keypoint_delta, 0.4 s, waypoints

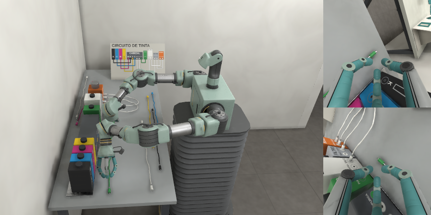R -268 1099 1478, -8 76 64, 9 65 -76, 23, tips 0 -19 147, 17 10 147, -17 10 146. L -223 1099 999, 10 77 -63, 12 -64 -76, 24, tips 0 20 146, 17 -10 146, -17 -10 147. Base. Camera 1181, 3 56 83, 100 -4 0

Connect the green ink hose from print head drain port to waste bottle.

R497565522507504497504498503t500500500i500500500m500500500 L505566483501503503502498496t500500500i500500500m500500500 B500500500
